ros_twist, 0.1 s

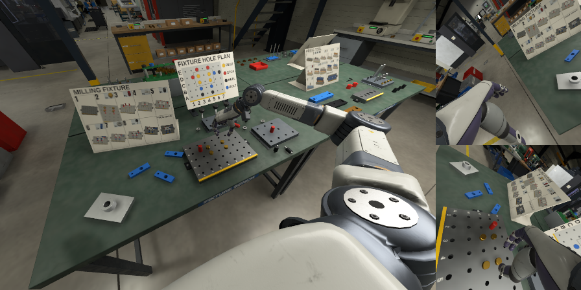R 554 -294 968, 2 0 -100, 64 77 1, 36, tips 15 21 124, 24 72 125, 6 72 126, -10 40 66, -21 39 59. L 412 464 1136, 0 0 -100, -100 0 0, 96, tips 15 12 123, 21 -106 124, 4 -106 125, -13 -107 122, -28 -104 102. Base. Head -28 47. Camera 121 -38 1417, 61 -32 -73, -47 -88 0

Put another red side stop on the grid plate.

right_twist: {linear: {x: -0.027, y: -0.231, z: 0.002}, angular: {x: 0.00, y: 0.00, z: 0.00}}
right_gripper: {position: 0.036}
right_thumb: {thumb_x: 0.000, thumb_y: 0.000, thumb_z: 0.000}
right_index: {index_x: 0.000, index_y: 0.000, index_z: 0.000}
right_middle: {middle_x: 0.000, middle_y: 0.000, middle_z: 0.000}
right_ring: {ring_x: 0.000, ring_y: 0.000, ring_z: 0.000}
right_little: {little_x: 0.000, little_y: 0.000, little_z: 0.000}
left_twist: {linear: {x: 0.000, y: 0.000, z: 0.000}, angular: {x: 0.00, y: 0.00, z: 0.00}}
left_gripper: {position: 0.096}
left_thumb: {thumb_x: 0.000, thumb_y: 0.000, thumb_z: 0.000}
left_index: {index_x: 0.000, index_y: 0.000, index_z: 0.000}
left_middle: {middle_x: 0.000, middle_y: 0.000, middle_z: 0.000}
left_ring: {ring_x: 0.000, ring_y: 0.000, ring_z: 0.000}
left_little: {little_x: 0.000, little_y: 0.000, little_z: 0.000}
cmd_vel: {linear: {x: 0.000, y: 0.000}, angular: {z: 0.00}}
head: {pan: 0.00, tilt: 0.00}
